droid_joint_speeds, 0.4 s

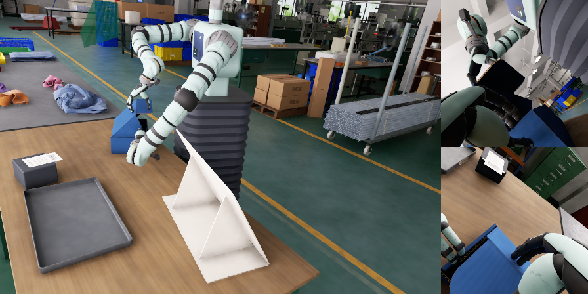R joints 87 8 -92 93 88 -97 143, 352 115 994, -21 1 -98, 97 -7 -21, 60, tips 13 3 104, 18 76 105, 4 76 105. L joints 39 42 -88 45 -27 107 4, 355 194 873, -8 -82 -57, 6 57 -82, 25, tips 12 -21 105, 18 -59 106, 4 -59 105. Torso joints 381. Base. Camera 479 1553 1462, -32 -86 -40, -95 30 10

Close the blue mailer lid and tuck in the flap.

[0.02, -0.02, -0.04, 0.03, -0.07, -0.03, 0.09, 0.26, -0.003, 0.000, 0.000, 0.000, 0.000, 0.000, 0.000, 0.000, 0.000, -0.01, -0.03, 0.00, -0.07, -0.02, 0.04, -0.03, 0.72, 0.000, 0.000, 0.000, 0.000, 0.005, -0.001, -0.002, 0.004, 0.000, 0.000, 0.000, 0.000, 0.000]
